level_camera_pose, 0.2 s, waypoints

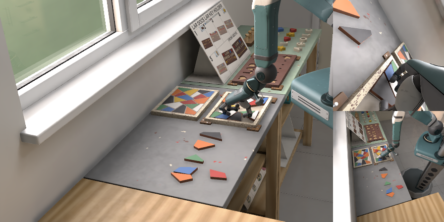R 199 850 1636, 8 97 24, -93 -1 36, 28, tips 16 17 107, 16 77 107, 6 44 70. Base. Camera 866, -4 44 90, 100 8 0
R550712659508597524407499536028t500500500i500500500m500500500 B500500500

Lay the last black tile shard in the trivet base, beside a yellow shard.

Rt500501500i499500500m500500503
